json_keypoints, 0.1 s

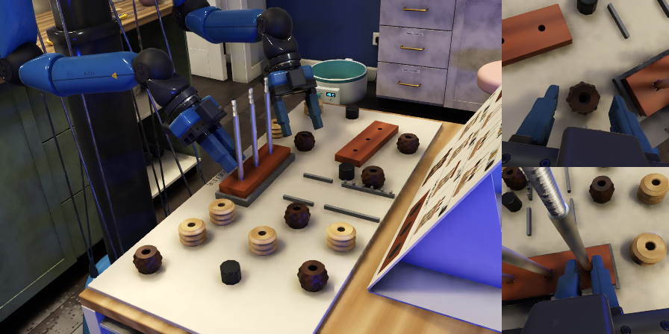R 485 -67 74, 68 18 -71, 26 -97 0, 17. L 467 146 55, 50 -21 -84, -38 -92 0, 62. Base. Camera 1149 -620 559, -64 58 -50, 70 71 -7
{"right": {"points": [402.7, -88.4, 159.0, 480.1, -48.7, 74.2, 489.7, -84.4, 74.3]}, "left": {"points": [406.7, 171.3, 155.6, 451.6, 108.0, 55.4, 482.8, 183.5, 55.0]}, "base": [0.0, 0.0, 0.000]}

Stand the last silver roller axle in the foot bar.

{"right": {"points": [402.5, -88.3, 159.4, 478.8, -45.5, 74.4, 490.2, -87.7, 74.6]}, "left": {"points": [405.5, 172.3, 136.6, 450.4, 109.0, 36.4, 481.6, 184.6, 36.0]}}
